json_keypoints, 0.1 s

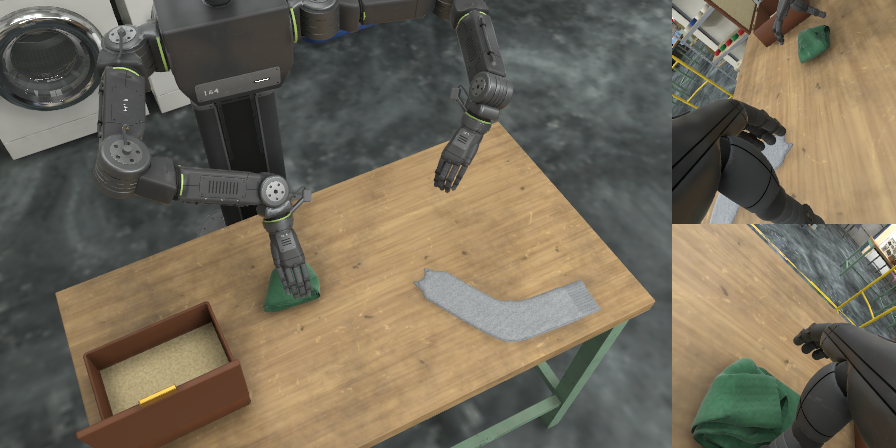R 509 14 72, 1 0 -100, 100 5 1, 81, tips 13 -25 94, 18 104 95, 4 104 96, -10 105 93, -24 101 75. L 430 399 168, 0 0 -100, -54 84 0, 79, tips 13 7 104, 18 -85 105, 3 -85 105, -11 -86 102, -23 -84 88. Base. Camera 1287 -103 1309, -57 15 -81, 30 95 -3
{"right": {"points": [508.5, 13.9, 191.8, 459.0, 10.8, 71.5, 559.4, 16.3, 72.1], "thumb": [12.7, -25.5, 94.2], "index": [17.5, 103.9, 95.0], "middle": [3.5, 104.1, 96.2], "ring": [-10.4, 104.5, 93.1], "little": [-24.3, 100.5, 75.4]}, "left": {"points": [429.3, 399.4, 288.4, 402.6, 441.0, 168.3, 456.5, 357.8, 168.4], "thumb": [12.6, 6.9, 104.1], "index": [18.1, -84.9, 105.0], "middle": [3.0, -84.9, 105.2], "ring": [-10.9, -85.7, 102.2], "little": [-23.5, -83.9, 88.0]}, "base": [0.0, 0.0, 0.000]}

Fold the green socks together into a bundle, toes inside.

{"right": {"points": [505.5, 12.5, 168.1, 458.0, 9.4, 47.0, 558.4, 14.9, 49.3], "thumb": [12.7, -25.8, 94.4], "index": [17.5, 104.1, 95.1], "middle": [3.5, 103.9, 96.1], "ring": [-10.4, 104.8, 92.8], "little": [-24.3, 100.9, 75.2]}, "left": {"points": [429.3, 399.2, 288.4, 402.7, 440.8, 168.4, 456.5, 357.7, 168.4], "thumb": [12.7, 6.2, 104.1], "index": [18.0, -84.8, 105.0], "middle": [3.0, -84.3, 105.2], "ring": [-10.9, -85.1, 102.1], "little": [-23.6, -84.7, 88.1]}, "base": [-0.1, 0.1, 0.000]}
